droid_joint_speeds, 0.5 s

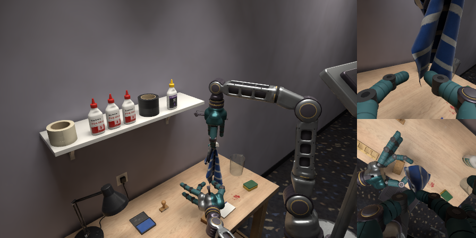R joints 58 -18 -6 88 -10 91 80, 147 -684 1379, 0 0 -100, -82 -57 0, 0, tips 0 -17 233, 37 124 232, 0 10 236, -37 125 232. L joints -11 107 73 86 -22 32 20, 183 -673 1091, -68 -73 -6, -72 67 18, 33, tips 0 32 232, 37 -164 206, 0 -30 235, -37 -164 206. Torso joints 62. Camera 1111 103 2103, -60 -68 -42, -75 66 -1

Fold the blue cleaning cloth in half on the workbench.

[0.00, 0.00, 0.00, 0.00, 0.00, 0.00, 0.00, 1.00, 0.000, 0.000, 0.000, 0.000, 0.000, 0.000, 0.000, 0.000, 0.000, 0.000, 0.000, 0.000, -0.01, 0.00, 0.00, -0.01, 0.00, 0.00, 0.00, 0.84, 0.000, 0.000, 0.000, 0.000, 0.000, 0.000, 0.000, 0.000, 0.000, 0.000, 0.000, 0.000, 0.000]
